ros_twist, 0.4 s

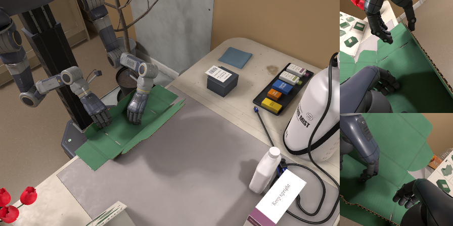R 437 -81 818, 12 0 -99, 99 -4 12, 47, tips 15 16 124, 21 77 126, 4 78 125, -13 79 122, -28 80 109. L 502 50 767, 1 0 -100, -18 98 0, 47, tips 15 -17 124, 21 -78 125, 4 -79 125, -12 -78 122, -27 -80 109. Base. Camera 1198 -370 1719, -48 43 -76, 72 69 -6

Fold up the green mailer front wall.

right_twist: {linear: {x: 0.050, y: 0.005, z: -0.010}, angular: {x: 0.00, y: -0.03, z: 0.09}}
right_gripper: {position: 0.028}
right_thumb: {thumb_x: 0.001, thumb_y: 0.001, thumb_z: 0.003}
right_index: {index_x: 0.000, index_y: 0.000, index_z: 0.000}
right_middle: {middle_x: 0.000, middle_y: 0.000, middle_z: 0.000}
right_ring: {ring_x: 0.000, ring_y: 0.000, ring_z: 0.000}
right_little: {little_x: 0.000, little_y: 0.000, little_z: 0.000}
left_twist: {linear: {x: 0.002, y: 0.000, z: 0.001}, angular: {x: 0.01, y: 0.00, z: 0.01}}
left_gripper: {position: 0.050}
left_thumb: {thumb_x: 0.000, thumb_y: 0.003, thumb_z: -0.001}
left_index: {index_x: 0.000, index_y: 0.000, index_z: 0.000}
left_middle: {middle_x: 0.000, middle_y: 0.000, middle_z: 0.000}
left_ring: {ring_x: 0.000, ring_y: 0.000, ring_z: 0.000}
left_little: {little_x: 0.000, little_y: 0.000, little_z: 0.000}
cmd_vel: {linear: {x: 0.000, y: 0.000}, angular: {z: 0.000}}
